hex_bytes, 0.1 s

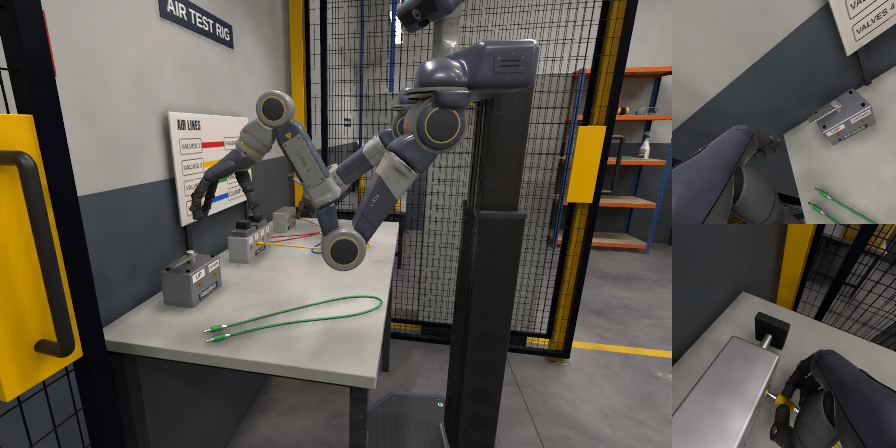R -171 395 1561, -40 90 -16, 19 25 95, 1, tips 18 35 105, 19 56 107, 6 46 62, -10 43 55, -22 43 50. L -224 168 727, 0 100 0, 100 0 -9, 96, tips 15 12 123, 21 -106 124, 4 -106 125, -13 -107 122, -28 -104 102. Base. Camera 430, 0 26 97, 100 0 0

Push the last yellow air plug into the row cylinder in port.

7F98047EC80B7667EBFFF8048217F28077E67EC8007F380E8008008007FB7F380D800800800800800800000800800800800800800800800800800800800800800800800800800
